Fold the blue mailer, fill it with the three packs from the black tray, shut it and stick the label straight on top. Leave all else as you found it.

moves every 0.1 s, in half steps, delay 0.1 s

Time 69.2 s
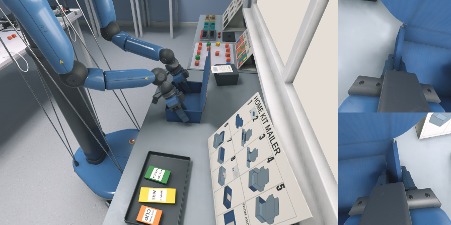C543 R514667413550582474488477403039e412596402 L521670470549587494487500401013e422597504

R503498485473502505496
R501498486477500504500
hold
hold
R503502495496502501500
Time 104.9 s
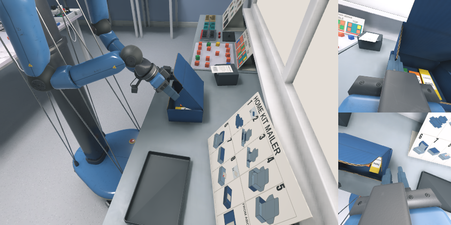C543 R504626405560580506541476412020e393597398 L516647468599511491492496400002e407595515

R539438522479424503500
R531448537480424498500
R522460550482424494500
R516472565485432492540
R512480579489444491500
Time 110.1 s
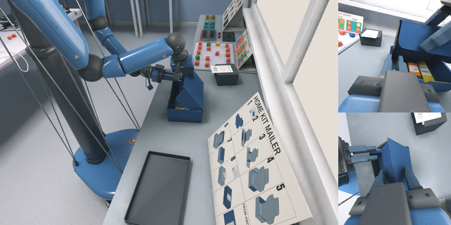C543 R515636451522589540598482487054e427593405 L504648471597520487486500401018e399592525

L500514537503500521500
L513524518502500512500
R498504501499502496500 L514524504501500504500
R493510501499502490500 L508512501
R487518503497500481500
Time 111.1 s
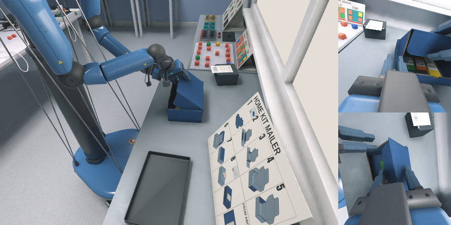C543 R511643452554577535584447488056e406597400 L506652476595530487486500401018e394591522

R473544502496498480500 L500496503
R469544503496498495500 L499480508
R469542503497502524518 L507466523506496500500
R470538499497504561500 L516458544519490497500
R466538494495506583500 L521458558529488497540
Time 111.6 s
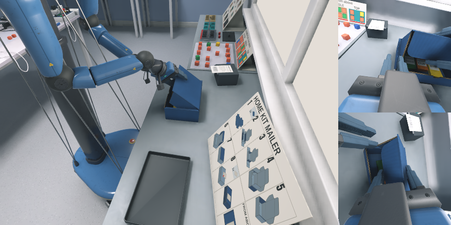C543 R506646453553578532584448489080e403597399 L506648482594533492489508401018e390590522

R474514501492506577500 L528476555538492502540
R467520502486506570500 L542486543548498507540
R470534502484506553500 L554492533550502510540
R470552502484504540500 L558496524552506511540
R469568500487502537500 L559496523551512514535
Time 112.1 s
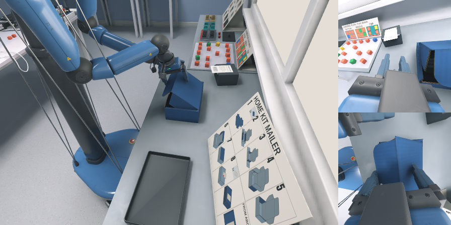C543 R503644454528594520596474487094e417595406 L517643493592538507487548413043e393592514

R470578499493502538500 L559498523548514517500
R472584498 L561498522547516515500
R473586496 L564500522547520515500
R476584497503502550500 L565502521546524516500
R476584497 L567504517546528516500
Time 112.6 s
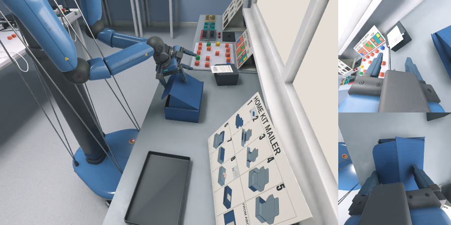C543 R502648454536592514593466488094e414596405 L531642499588546511466577446064e405596507

L567510508544532515500
R510506499500500503500 L506508498496498501500
R517500496498500504500
hold
R492522499502500524500
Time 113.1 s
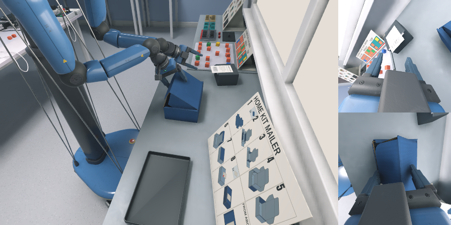C543 R505647454546588513589455488085e410597404 L536642500587548510461580453064e407596506

L498500501
hold
R494520500
R493520498
R493518498
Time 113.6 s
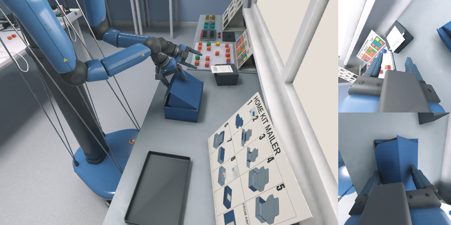C543 R504646454544589513590457488085e411596404 L535642500587548510461580454064e407596506

R493518498
R493516498
R492514499
R492514499
R492512499
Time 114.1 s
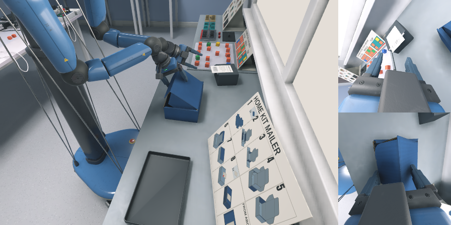C543 R505646454543589514590458488085e411596404 L535642500587548510461580454064e407596506

R493512498
R493512498501502510500
R499516496499510498490
R506518495499516493500
R513522494502512506500
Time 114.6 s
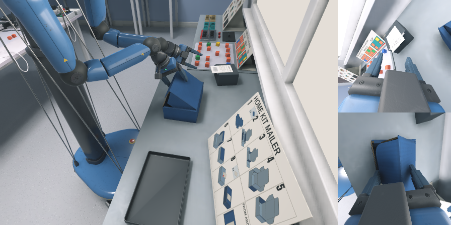C543 R506646454550586510586452484080e410597404 L535642500587548510461580453064e407596506

R518524493505506522500
R515522493507504536500
R508522494509502545504
R502520496510502552504
R495520497511502556500
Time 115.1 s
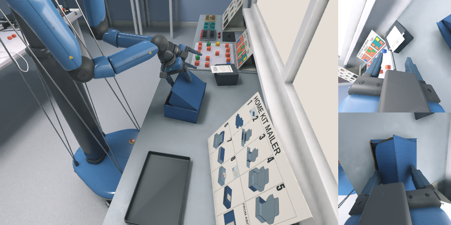C543 R509646453531594513594472479076e421594408 L535642500587548510461580454064e407596506

R503508497510500549500
R504496499508500538500
R500498500505500522500
hold
R499500498500500497500
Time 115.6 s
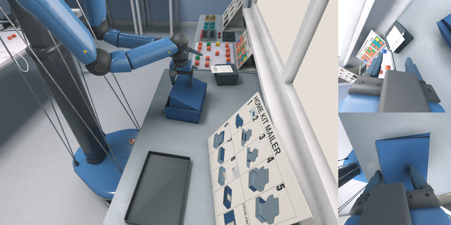C543 R510647453506598519598499478077e433591411 L535642500587548510461580454064e407596506

hold
R500500500
hold
hold
R503494503499500496500
R505490503499500493500
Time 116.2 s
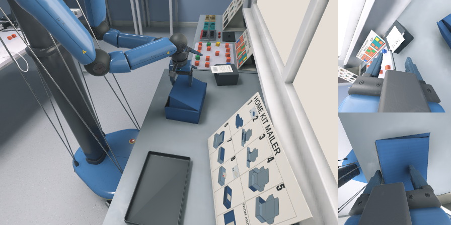C543 R510646453509598518597496478076e431591411 L535642500587548510461580454064e407596506

R503492503500500494500
hold
hold
hold
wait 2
R503502500
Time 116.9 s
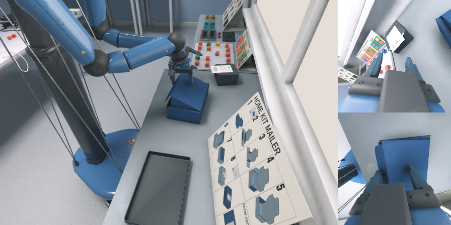C543 R510645453511598518597494478076e430591411 L535642500587548510461580454064e407596506

hold
hold
hold
L498504491499510511481
L494508481498522523500
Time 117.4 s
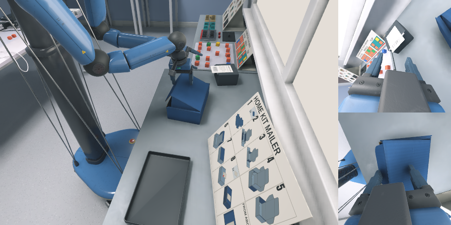C543 R510645453511598518597494478076e431591411 L535643499586551507457578455064e407596506

L495508475498528525500
L494512471496532529500
L489514465494538536500
L488514461494544542500
L485514460495546544500
